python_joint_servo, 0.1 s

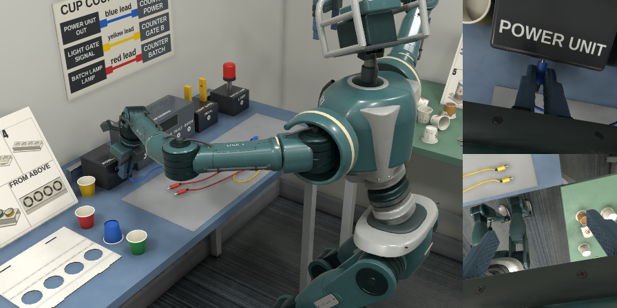R joints -4 125 35 100 -48 108 -150, 328 -351 355, 0 0 -100, 0 -100 0, 110. L joints 88 43 -92 73 80 -71 31, 626 297 49, 32 0 -95, -1 -100 0, 11. Torso joints 316. Base. Camera -502 1324 940, 51 -71 -49, -82 -58 -2
right.servo_j([-0.061, 2.181, 0.616, 1.748, -0.835, 1.892, -2.623])
right.gripper.move(0.110)
left.servo_j([1.541, 0.755, -1.601, 1.269, 1.397, -1.233, 0.538])
left.gripper.move(0.011)
torso.move(0.316)
base.move(0.000, 0.000, 0.000)

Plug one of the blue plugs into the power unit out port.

right.servo_j([-0.066, 2.183, 0.617, 1.744, -0.835, 1.891, -2.624])
left.servo_j([1.536, 0.745, -1.601, 1.251, 1.396, -1.226, 0.529])
left.gripper.move(0.000)
